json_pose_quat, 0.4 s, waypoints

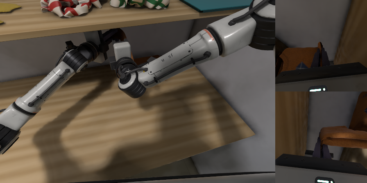R 608 62 1039, 97 24 -7, -7 -1 -100, 6. L 718 76 1030, 90 -44 -6, 7 1 100, 7. Base. Head -3 52. Camera 146 -4 1294, 62 -3 -78, -5 -100 0
{"right": {"position": [0.608, 0.062, 1.039], "rotation": [0.538, -0.576, 0.451, -0.418], "gripper": 0.006}, "left": {"position": [0.718, 0.076, 1.030], "rotation": [0.589, 0.609, 0.398, 0.352], "gripper": 0.007}, "base": [0.000, 0.000, 0.000], "head": [-0.052, 0.901]}

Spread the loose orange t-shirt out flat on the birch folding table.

{"right": {"position": [0.599, 0.099, 1.038], "rotation": [0.541, -0.574, 0.452, -0.416]}, "left": {"position": [0.708, 0.114, 1.030], "rotation": [0.589, 0.609, 0.397, 0.353], "gripper": 0.006}, "base": [-0.001, 0.000, 0.000], "head": [-0.045, 0.903]}
